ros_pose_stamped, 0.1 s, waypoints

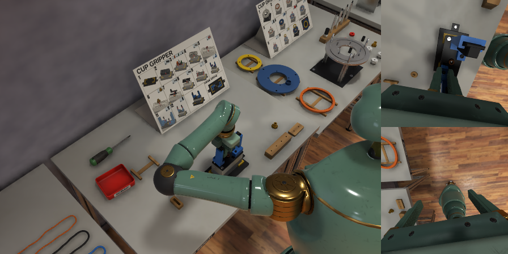R 330 -360 233, -1 0 -100, -77 -64 0, 110. L 399 289 122, 0 0 -100, -88 -48 0, 15. Base. Camera -325 598 1184, 62 -17 -76, -26 -97 0
right_pose: {position: {x: 0.3297, y: -0.3601, z: 0.2327}, orientation: {x: 0.907, y: -0.422, z: -0.003, w: 0.000}}
right_gripper: {position: 0.1100}
left_pose: {position: {x: 0.3993, y: 0.2885, z: 0.1220}, orientation: {x: 0.859, y: -0.512, z: 0.002, w: 0.000}}
left_gripper: {position: 0.0149}
base: {forward: 0.0000, left: 0.0000, turn_left: 0.000}

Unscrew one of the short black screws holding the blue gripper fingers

right_pose: {position: {x: 0.3299, y: -0.3597, z: 0.2327}, orientation: {x: 0.907, y: -0.422, z: -0.003, w: 0.000}}
left_pose: {position: {x: 0.3987, y: 0.2891, z: 0.1196}, orientation: {x: 0.835, y: -0.550, z: 0.002, w: 0.002}}
base: {forward: -0.0001, left: -0.0001, turn_left: 0.001}
